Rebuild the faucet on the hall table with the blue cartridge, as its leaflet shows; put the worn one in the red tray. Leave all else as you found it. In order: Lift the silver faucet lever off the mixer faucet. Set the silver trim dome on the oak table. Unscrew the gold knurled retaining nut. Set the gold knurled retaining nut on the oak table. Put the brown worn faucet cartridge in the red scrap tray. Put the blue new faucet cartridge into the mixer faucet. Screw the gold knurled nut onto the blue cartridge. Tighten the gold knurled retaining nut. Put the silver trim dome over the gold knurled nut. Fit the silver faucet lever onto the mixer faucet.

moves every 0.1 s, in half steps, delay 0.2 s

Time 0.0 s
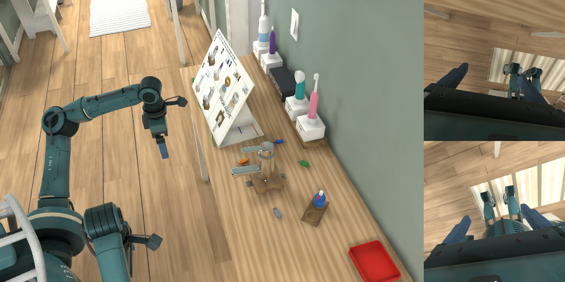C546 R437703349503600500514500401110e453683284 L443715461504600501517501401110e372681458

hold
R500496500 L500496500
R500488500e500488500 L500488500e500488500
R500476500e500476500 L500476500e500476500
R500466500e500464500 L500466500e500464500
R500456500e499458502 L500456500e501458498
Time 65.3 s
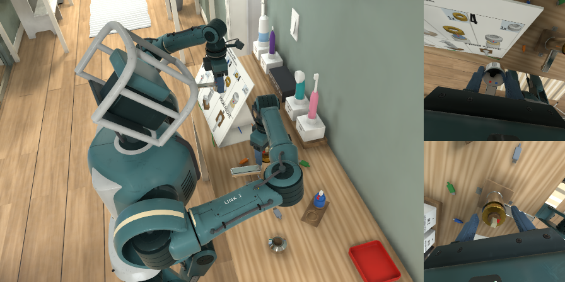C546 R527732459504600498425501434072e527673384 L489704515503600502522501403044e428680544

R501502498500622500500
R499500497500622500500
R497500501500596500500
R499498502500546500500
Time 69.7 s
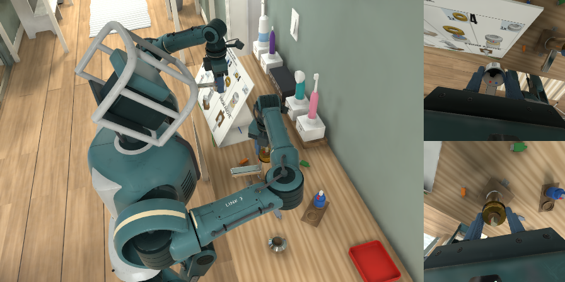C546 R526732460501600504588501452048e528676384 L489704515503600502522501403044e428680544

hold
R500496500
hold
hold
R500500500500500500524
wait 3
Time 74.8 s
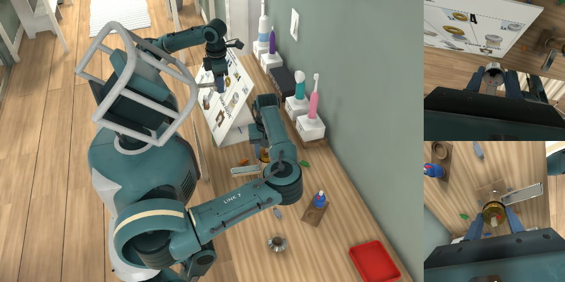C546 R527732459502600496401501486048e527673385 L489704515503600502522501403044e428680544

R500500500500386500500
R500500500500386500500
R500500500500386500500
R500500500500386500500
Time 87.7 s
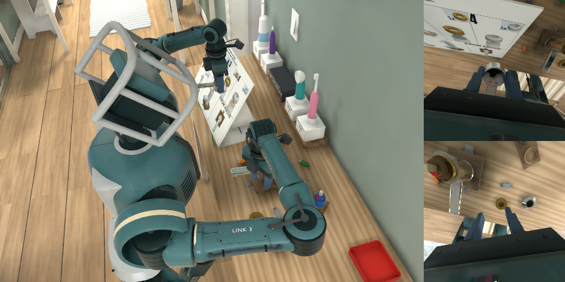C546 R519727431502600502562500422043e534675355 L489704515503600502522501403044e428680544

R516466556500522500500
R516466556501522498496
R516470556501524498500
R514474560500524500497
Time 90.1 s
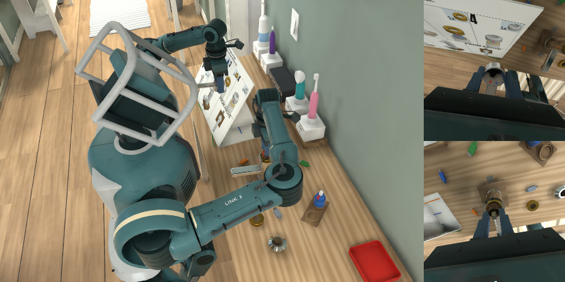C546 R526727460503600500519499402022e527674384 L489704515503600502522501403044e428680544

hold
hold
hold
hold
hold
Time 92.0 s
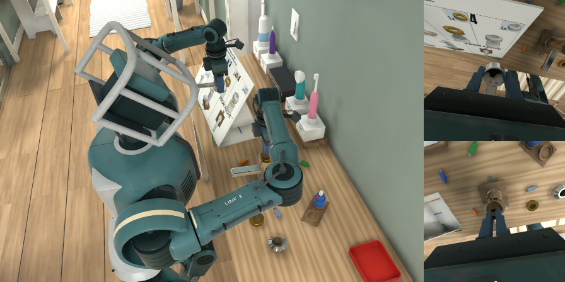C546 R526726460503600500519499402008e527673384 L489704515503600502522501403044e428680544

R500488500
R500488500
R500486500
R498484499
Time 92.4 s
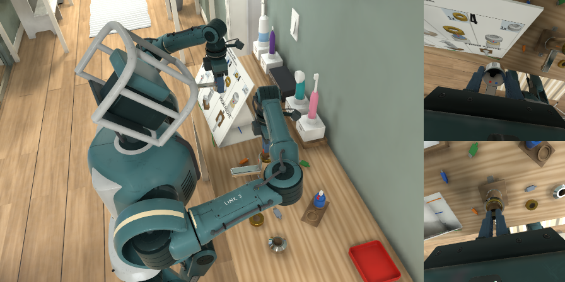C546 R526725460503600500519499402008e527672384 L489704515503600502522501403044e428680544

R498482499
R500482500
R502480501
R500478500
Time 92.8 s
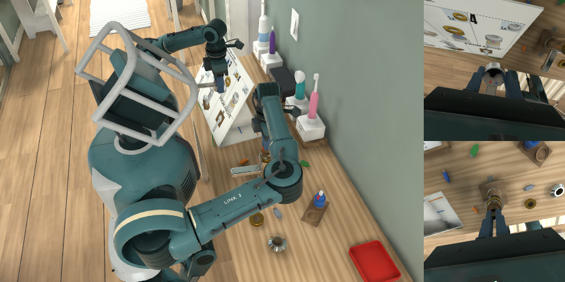C546 R526721460503600500519499402008e527671384 L489704515503600502522501403044e428680544

R500478500
R500478500
R499476502
R499478502
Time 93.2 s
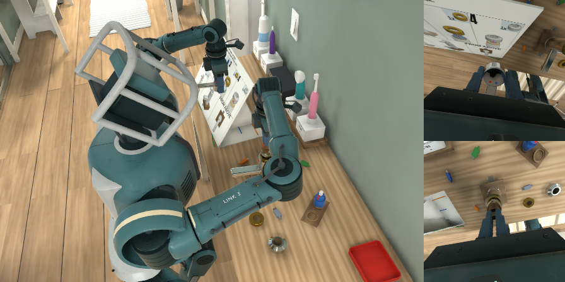C546 R526717460503600500519499402008e526668385 L489704515503600502522501403044e428680544

R498486499
hold
hold
hold
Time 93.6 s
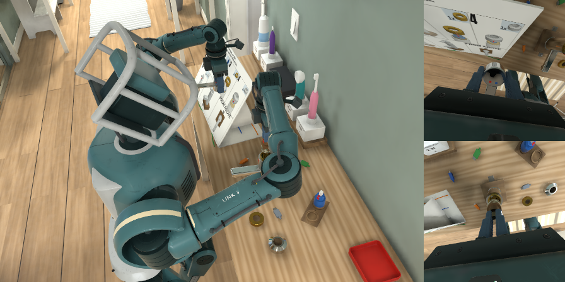C546 R526713460503600500519499402008e526666385 L489704515503600502522501403044e428680544

R508500493
R515500483
R522500473
R528500464
R535500454
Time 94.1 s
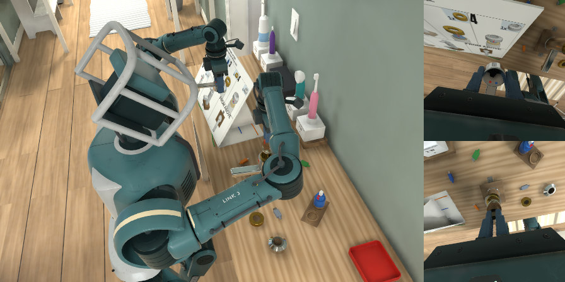C546 R527712459503600500519499402008e527666383 L489704515503600502522501403044e428680544

R542500447
R544500443
R544500443
R544498443
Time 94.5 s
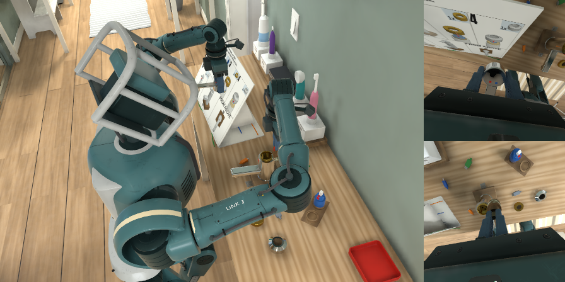C546 R535713449503600500519500402008e530667374 L489704515503600502522501403044e428680544

R545498442
R547500442
R547502442
R544504443
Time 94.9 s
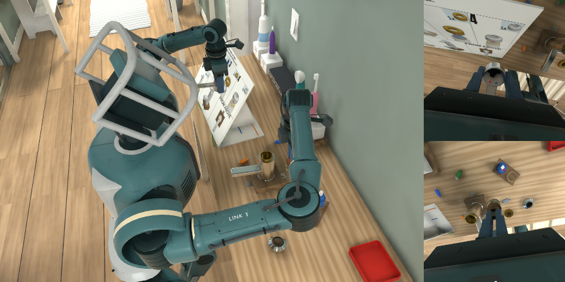C546 R544712437503600500519500402008e532668363 L489704515503600502522501403044e428680544

R544506443
R544510443
R543512445
R543516445
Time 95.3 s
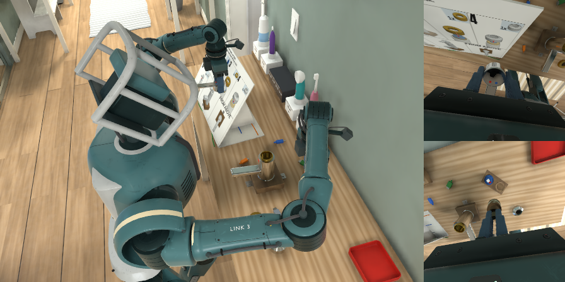C546 R554713425503600500519500402008e533669352 L489704515503600502522501403044e428680544

R543516445
R545518446
R545520446
R545522446
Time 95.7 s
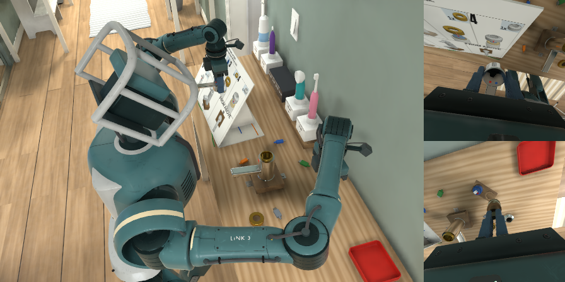C546 R563716413503600500519500402008e533671344 L489704515503600502522501403044e428680544

R542520447
R542518447
R545518446
R545518446
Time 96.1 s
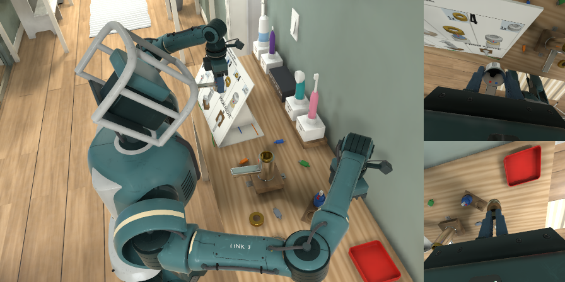C546 R573721402503600500519500402008e532674338 L489704515503600502522501403044e428680544

R543520445
R542522447
R541526451
R539536454
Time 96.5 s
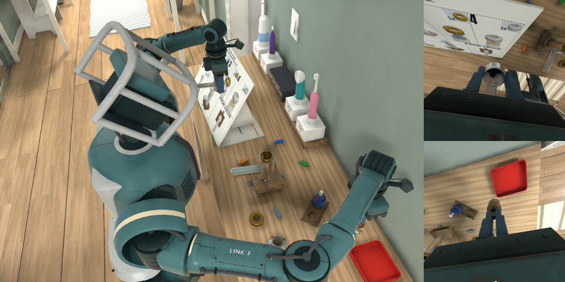C546 R582725390503600500519500402008e531676334 L489704515503600502522501403044e428680544

R534546461
R524556472
R511562485
R505560494
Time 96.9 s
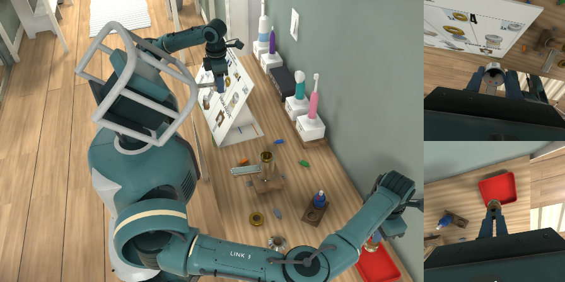C546 R590732380503600500519500402008e531679333 L489704515503600502522501403044e428680544

R501550498
R500538500
R500526500
R500514500
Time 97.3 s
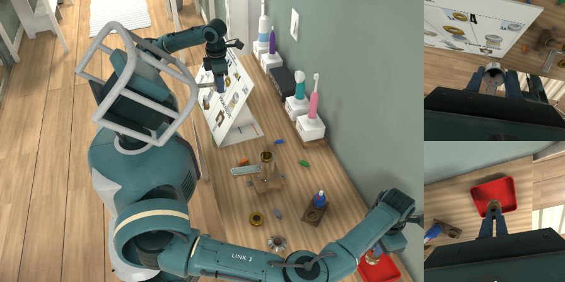C546 R592745378503600500519499402008e531685334 L489704515503600502522501403044e428680544

hold
hold
R500500500
R500502500
R500504500
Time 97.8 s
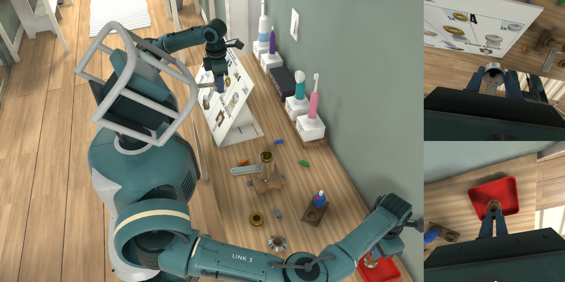C546 R592749378503600500519499402008e531687334 L489704515503600502522501403044e428680544

R500506500
R500508500
R500506500
R500504500
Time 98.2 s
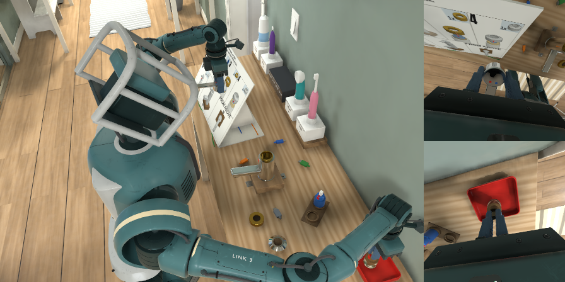C546 R592750378503600500519499402008e531687334 L489704515503600502522501403044e428680544

R500504500
hold
R500502500
R500502500
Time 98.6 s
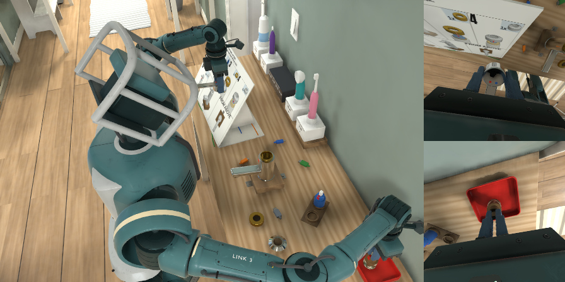C546 R592751378503600500519499402008e531688334 L489704515503600502522501403044e428680544

R500504500
hold
R500500500
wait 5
R500500500500500500522
hold
hold
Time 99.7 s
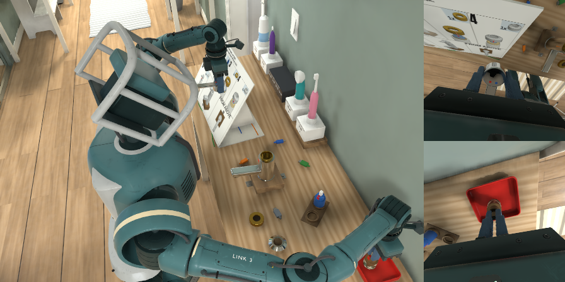C546 R592751378503600500519499402008e531688334 L489704515503600502522501403044e428680544

hold
hold
hold
hold
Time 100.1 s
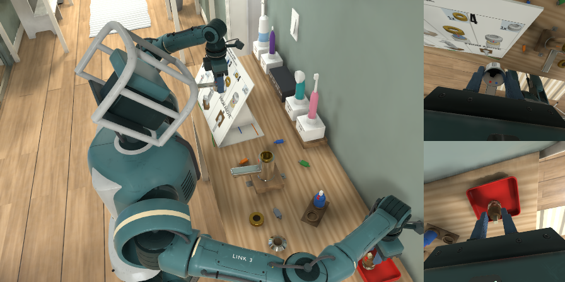C546 R592751378503600500519499402030e531688334 L489704515503600502522501403044e428680544

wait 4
R500494500
R500488500
R500478500
R500472500
R501464498
R500462500
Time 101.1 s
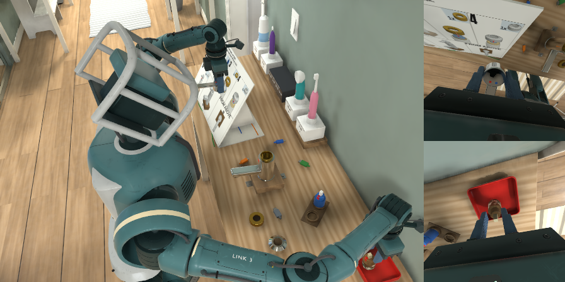C546 R592748378503600500519499402030e531687334 L489704515503600502522501403044e428680544

R500474500
hold
hold
hold
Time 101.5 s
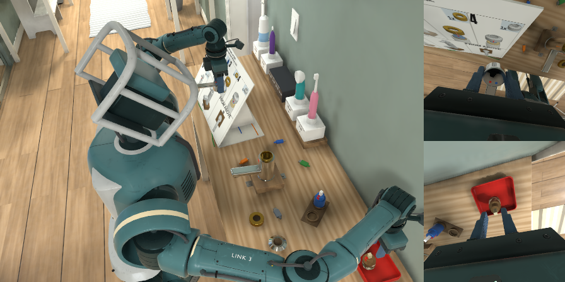C546 R592741378503600500519499402030e531683333 L489704515503600502522501403044e428680544

R494498508500498500500
R491494515
R488490525500496500500
R485488533500494500500
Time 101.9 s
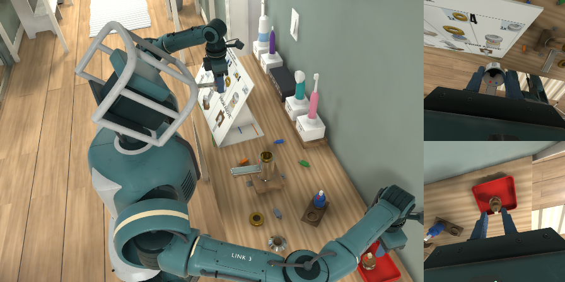C546 R591741379503600500520499402030e531683333 L489704515503600502522501403044e428680544

R478486543500494500500
R475484548500494500500
R473484554502492501500
R473484554502492501500
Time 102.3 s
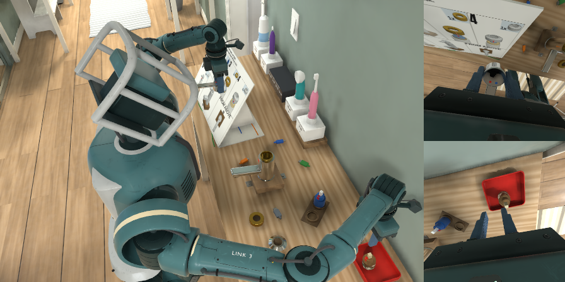C546 R588738387503600500524499403030e531682335 L489704515503600502522501403044e428680544

R472488555500492500500
R472492555500492500500
R474498556500492500500
R475500554500492500500
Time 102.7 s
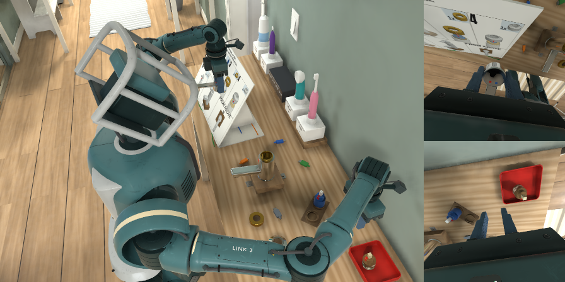C546 R582735398503600501529500404030e532681340 L489704515503600502522501403044e428680544

R474502556500490500500
R475502554500492500500
R474502556500492500500
R474502556500492500500
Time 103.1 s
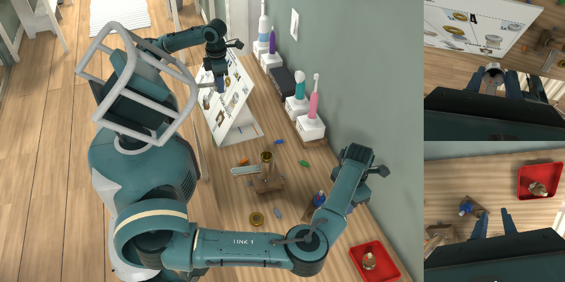C546 R576735410503600501536499407030e533681346 L489704515503600502522501403044e428680544

R473502558502492501500
R474504556502492501500
R475510554500492500500
R477518549500492500500
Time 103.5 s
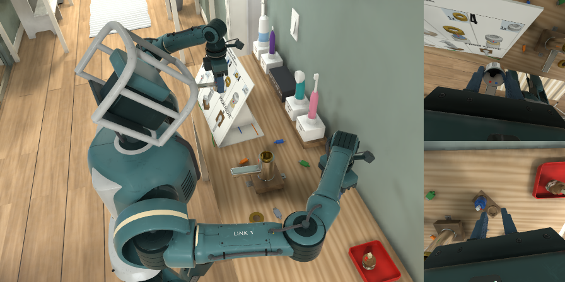C546 R571736422503600501541500409030e534681355 L489704515503600502522501403044e428680544

R485528533501494498500
R493534514501494498500
R498532504
R500524500500496500500
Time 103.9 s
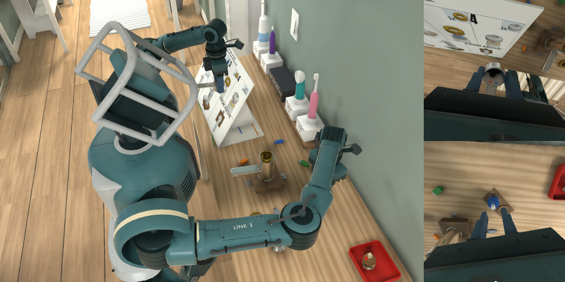C546 R566740431504600501545500411030e533683362 L489704515503600502522501403044e428680544

hold
R500504500
hold
hold
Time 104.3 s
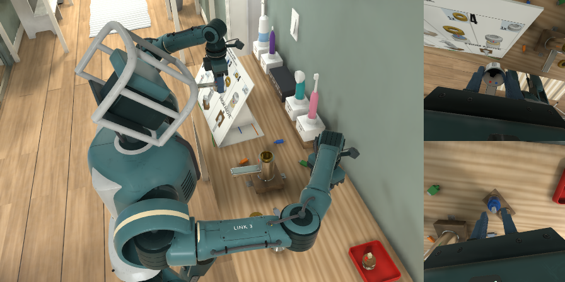C546 R566745431504600501548500412030e533686363 L489704515503600502522501403044e428680544

R501506498500496500492
R501512498500492500500
R500520500500488500500
R499524502500484500500
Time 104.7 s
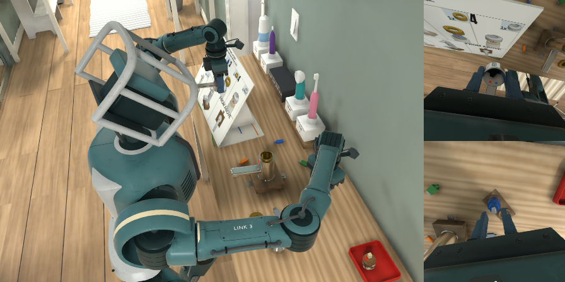C546 R566746431504600502549500413025e533686363 L489704515503600502522501403044e428680544

R500524500500486500500
R500516500500490500500
R500508500500494500500
hold
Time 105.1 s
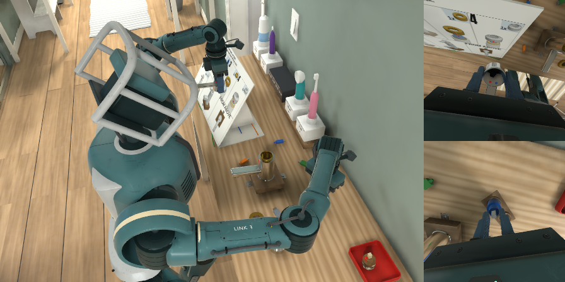C546 R566750431503600502558500418022e533688363 L489704515503600502522501403044e428680544

hold
R498502499500500500478
hold
R500502500
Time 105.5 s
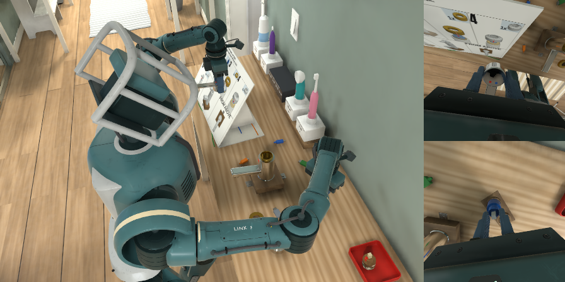C546 R566751431503600502559500419020e532689363 L489704515503600502522501403044e428680544

hold
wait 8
R500498500
R500496500
R500490500
